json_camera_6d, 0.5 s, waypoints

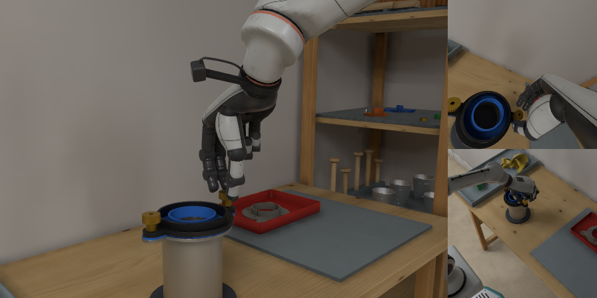R 3 63 788, 0 98 21, -39 -19 90, 34, tips 21 39 177, 34 94 178, 9 94 178, -14 57 93, -31 57 83. Base. Camera 404, 0 -98 -18
{"arm": {"position": [0.003, 0.063, 0.788], "rotation": [-0.923, 0.082, -0.377, -0.385, -0.194, 0.902], "gripper": 0.034, "thumb": [0.021, 0.039, 0.177], "index": [0.034, 0.094, 0.178], "middle": [0.009, 0.094, 0.178], "ring": [-0.014, 0.057, 0.093], "little": [-0.031, 0.057, 0.083]}, "base": [0.000, 0.000, 0.000]}

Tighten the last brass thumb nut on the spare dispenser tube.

{"arm": {"position": [0.005, 0.061, 0.789], "rotation": [-0.693, 0.133, -0.708, -0.720, -0.164, 0.674], "gripper": 0.034, "thumb": [0.021, 0.039, 0.177], "index": [0.034, 0.093, 0.178], "middle": [0.009, 0.094, 0.178], "ring": [-0.014, 0.057, 0.094], "little": [-0.030, 0.055, 0.085]}, "base": [0.000, 0.000, 0.000]}
